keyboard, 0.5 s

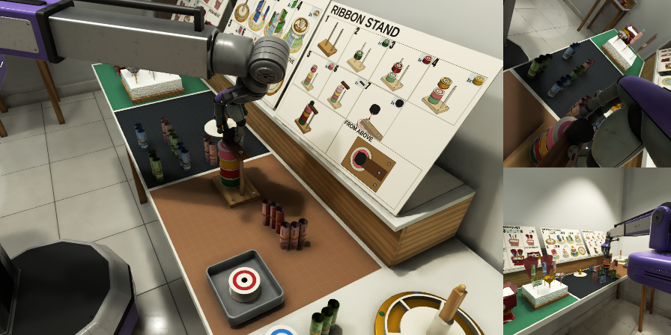R -51 456 724, 0 100 0, -63 0 78, 40, tips 15 20 122, 24 75 123, 7 75 123, -9 31 78, -18 32 70. Base. Camera 616, 0 61 79, 100 0 0

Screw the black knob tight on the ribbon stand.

> s1 x28 thumb 0 6 0 index 0 -7 0 middle 0 -11 0
